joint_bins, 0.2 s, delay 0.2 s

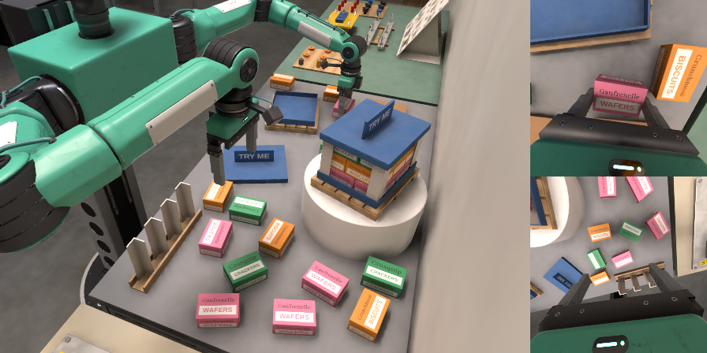R joints 108 34 -86 110 -71 98 -102, 491 -101 286, 0 0 -100, 0 -100 0, 110. L joints 93 84 -105 91 90 -78 10, 493 623 40, 0 -1 -100, -6 100 -1, 85. Torso joints 590. Base. Camera 832 -608 778, -36 66 -66, 88 48 0

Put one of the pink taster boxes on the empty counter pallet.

128 128 128 128 128 128 128 255 133 143 137 153 126 113 90 178 128 128 128 128
